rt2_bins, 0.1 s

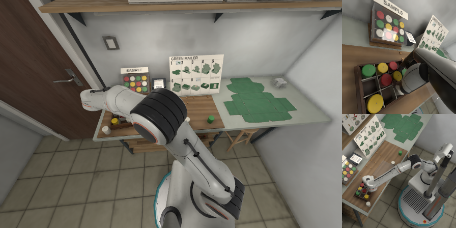R 430 541 69, 1 1 -100, 92 -40 0, 19, tips 22 39 176, 22 95 178, 9 64 89, -15 61 79, -31 59 72. Camera 13 172 697, 58 10 -81, 18 -98 0

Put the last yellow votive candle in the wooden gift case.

0 128 128 128 128 128 128 249 128 126 129 128 129 128 128 128 128 128 128 128 128 128 128
